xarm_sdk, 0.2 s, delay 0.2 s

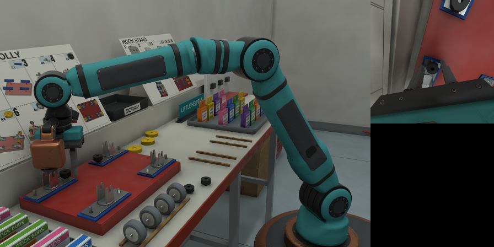R 689 586 58, 0 0 -100, -86 -51 0, 41. Base. Camera 37 1196 447, 41 -86 -30, -90 -43 -2
arm.set_servo_cartesian([688.8, 585.8, 58.5, 179.9, 0.0, -59.4])
arm.set_gripper_position(316)
base.move(0.0, 0.0, 0.0)

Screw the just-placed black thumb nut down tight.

arm.set_servo_cartesian([688.5, 585.3, 59.1, 179.9, 0.0, -1.8])
arm.set_gripper_position(278)
base.move(0.0, -0.1, 0.0)
